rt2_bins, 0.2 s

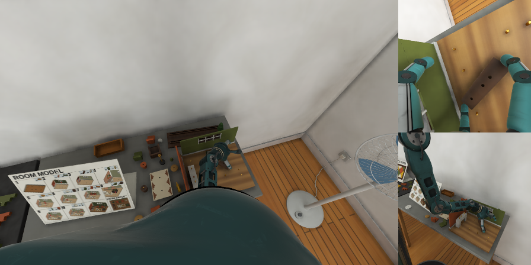R 541 -6 65, 38 -14 -91, -86 31 -41, 145, tips 0 -74 152, 72 42 151, -73 42 151. Base. Camera 100 17 920, 54 13 -83, 24 -97 0

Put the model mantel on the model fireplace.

0 117 133 145 128 129 114 31 128 129 129 122 125 130 134 125 130 128 128 128
